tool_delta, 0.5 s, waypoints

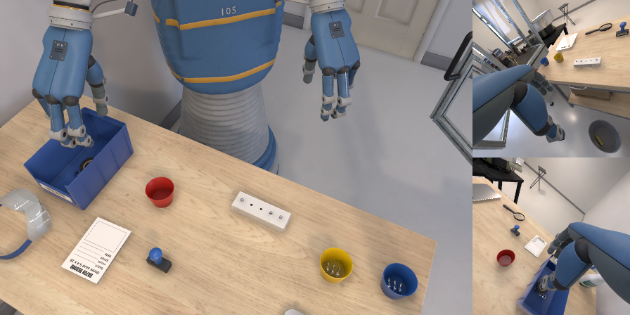R -347 667 621, -1 100 0, -26 0 -97, 75, tips 27 24 198, 42 125 200, 11 125 200, -18 65 107. L 229 738 797, 0 100 0, -29 0 96, 125, tips 26 1 198, 41 -150 200, 11 -151 199, -18 -65 106. Camera 1761, 0 79 61, 100 0 0

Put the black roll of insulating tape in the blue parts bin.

R501500500500501500499t500499500m500500500r500500500 L500500500t500500500i501499500m500500500r500500500
